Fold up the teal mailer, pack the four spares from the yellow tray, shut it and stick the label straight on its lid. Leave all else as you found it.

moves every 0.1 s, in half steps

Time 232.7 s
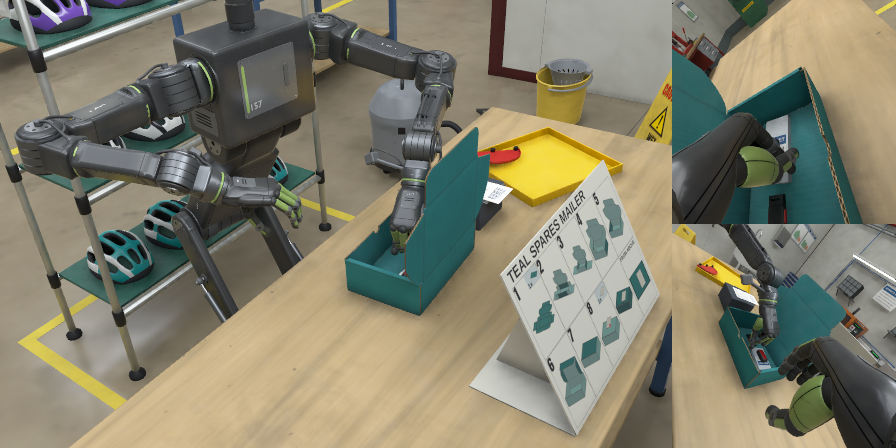C532 R461677532534594508592465518042t515518624i520575625m504575625r487576622l473578609e353636547 L522714555499600499530501595000t530444619i518459622m506455563r489457556l478458551e549653651

L498396512500498500500t488527505i497473504m500501510r501502506l501502507e514440509
L507404517500494500500t488531505i497475503m500501509r500501504
L523434542500482500500t489530506i497474504m500500505r500500502l500500504
L539466569502468501500t493515502m500500502r500500502l500500502
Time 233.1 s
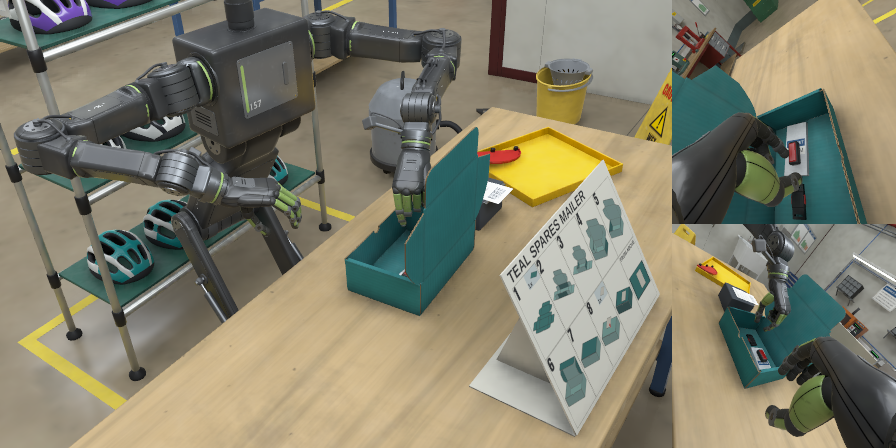C532 R461677532535594508592465517042t515518624i520575625m504575625r487576622l473578609e352636547 L525694561500600499520501598016t518475624i515432625m506456574r490459563l478461558e553642656

L548480581502464501500r500500502
L548482581500464500500r500500502l501500501
L548484581500462500500r500500502
L547488582500462500500r500500502e514488581
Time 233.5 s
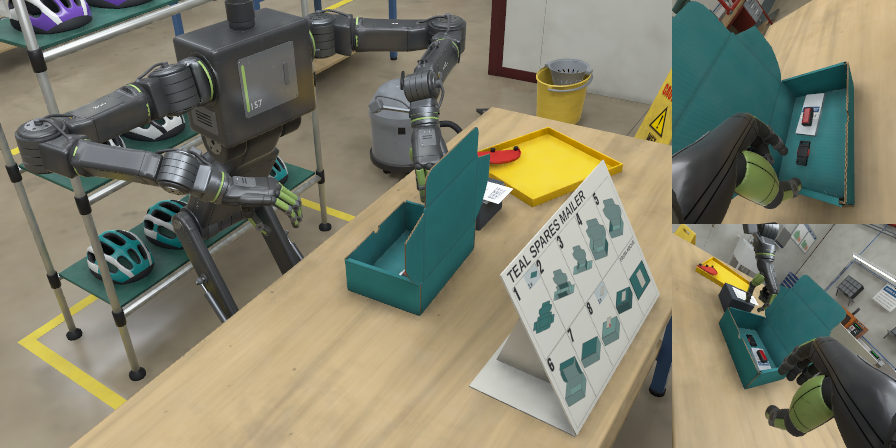C532 R461677532534594508592465518042t515518624i520575625m504575625r487576622l473578609e353636547 L536690579500600499491501600020t515478625i515429625m506456574r490460565l479461559e558639674

L547496582502464501500e508490579
L548502581502464501500e504496578
L548504581502464501500
L547502582502464501500
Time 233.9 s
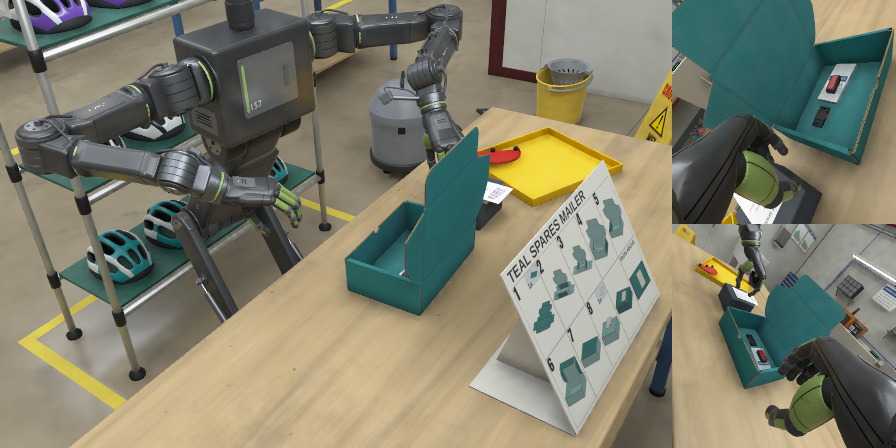C532 R461677532535594507592465518042t515518624i520575625m504575625r487576622l473578609e352636547 L546691597500600499464501593020t515478625i515429625m506456574r490460566l479461559e559638692

L547500582500464500500
L550500581500464500500
L550500581500462500500
L548502581502462501500
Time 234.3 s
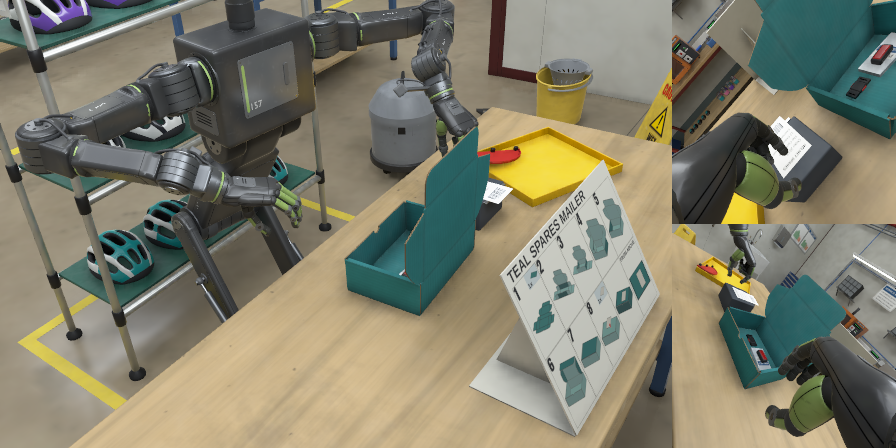C532 R461677532534594507592465518042t515518624i520575625m504575625r487576622l473578609e353636547 L557691615500600499439501579020t515478625i515429625m506456574r490460566l479461559e556639709

L541506576502464501500
L535508568500464500500
L534508565501464498500
L532510566502464501500
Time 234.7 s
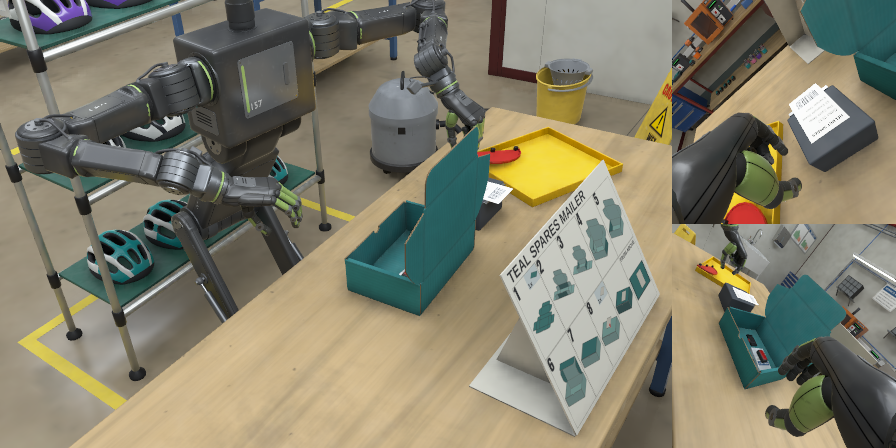C532 R461677532534594507592465518042t515518624i520575625m504575625r487576622l473578609e353636547 L565693631500600499420501559020t515478625i515429625m506456574r490460566l479461559e551639721

L532510566502462501500
R499498502 L530510564500462500500
L530512564500464500500
L532512566500464500500
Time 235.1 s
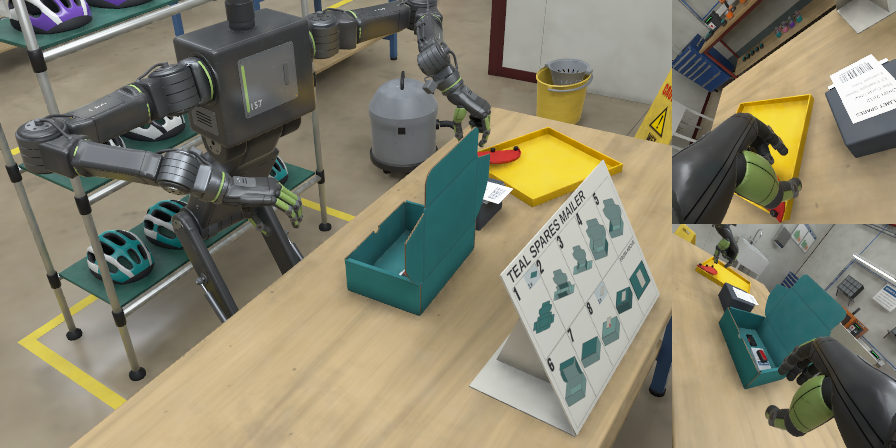C532 R461677532534594507592465518042t515518624i520575625m504575625r487576622l473578609e353636547 L571696643500600499407500537020t515478625i515429625m506456574r490460566l479461559e546640730

L534510567502462501500
L534508565503464499500
L536506561501464498500
L536506560500462500500
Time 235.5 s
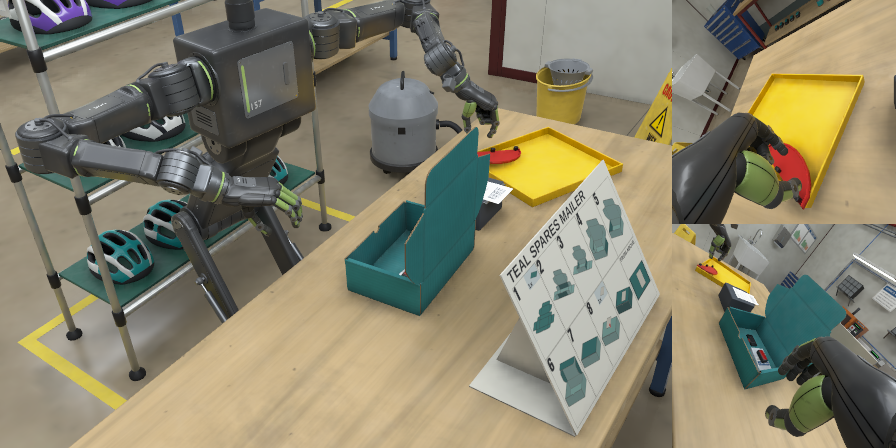C532 R461677533534594507592465518042t515518624i520575625m504575625r487576622l473578609e353636547 L580698659500600499400500506020t515478625i515429625m506456574r490460566l479461559e542639735

L536510560500462500500
L536512561500464500500
L533512563500464500500
L530510559500466500500
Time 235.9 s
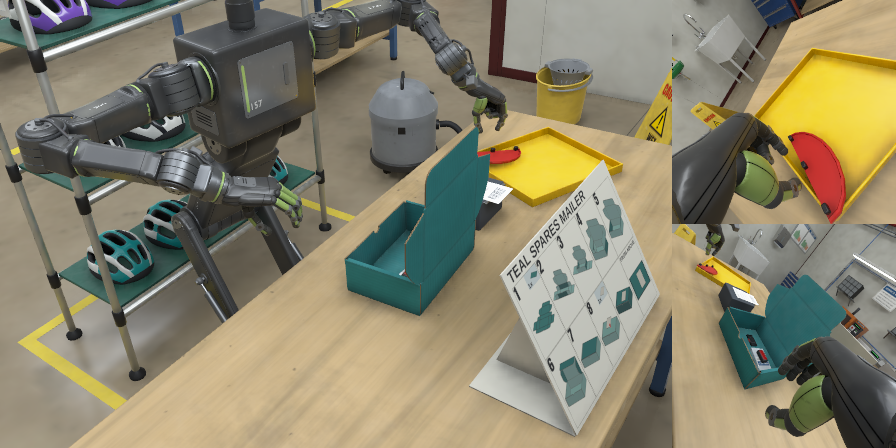C532 R461677533534594507592465518042t515518624i520575625m504575625r487576622l473578609e353636547 L588701673500600499402500478020t515478625i515429625m506456574r490460566l479461559e539639739

L517504536502478501500
L504500512
L500498500501500498500
hold
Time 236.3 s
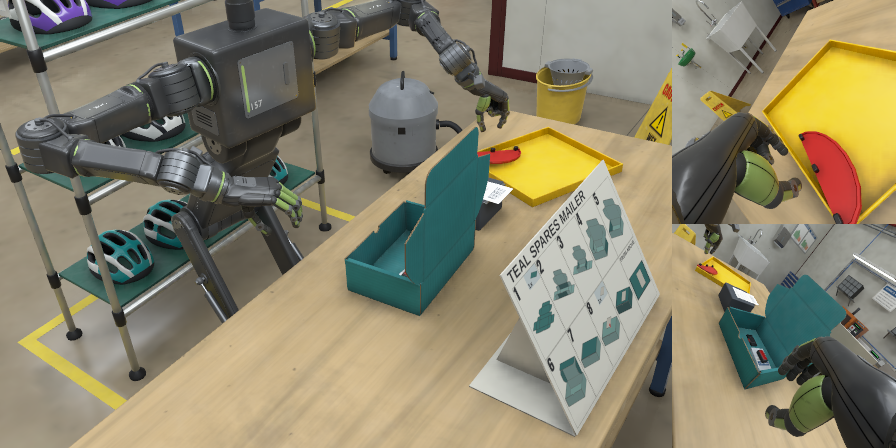C532 R461677533534594507592465518042t515518624i520575625m504575625r487576622l473578609e353636547 L590702676500600499404500472020t515478625i515429625m506456574r490460566l479461559e539639739

L497498501
L498504499499500502500t500498500i500501500
L508534490496500511500t500493499i500506499m500500499r500500499
L516562480495498521500t500498500i500501500m500500501r500501500
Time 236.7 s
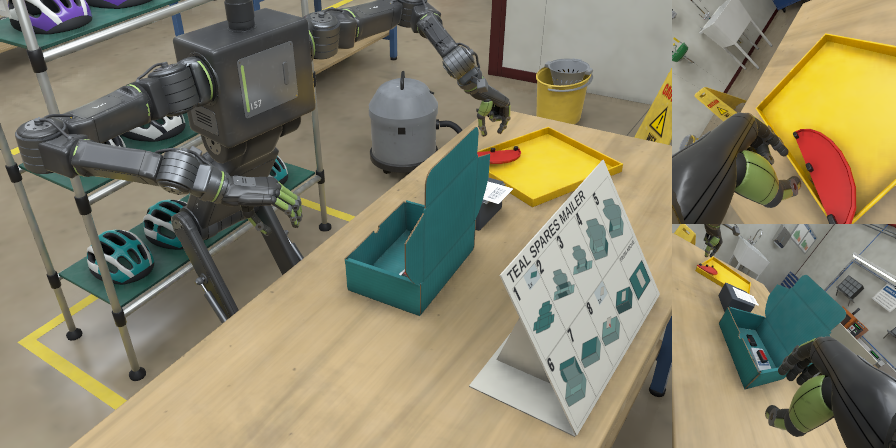C532 R461677533534594507592465518042t515518624i520575625m504575625r487576622l473578609e353636547 L590707674494600498404494472015t515474624i515432625m506456574r490460566l479461559e540639738

L510556484497498516500t500493499i501507499m500500499r500500499
L500534494t500501500i500499500m500500501r500500501
L494522498
L494518500
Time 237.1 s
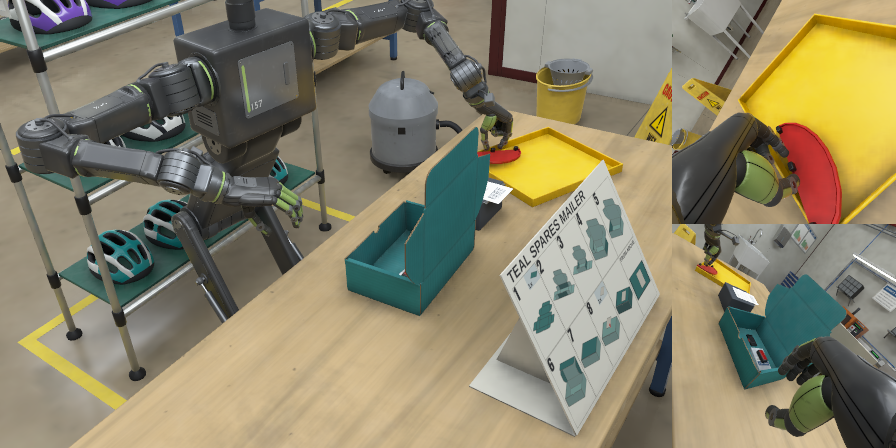C532 R462677532534594507592465518042t515518624i520575625m504575625r487576622l473578609e353636547 L591715672490599497405489471013t515473624i516433625m506456574r490460566l479461559e543641734

L496510501
hold
L499498502
L499498502
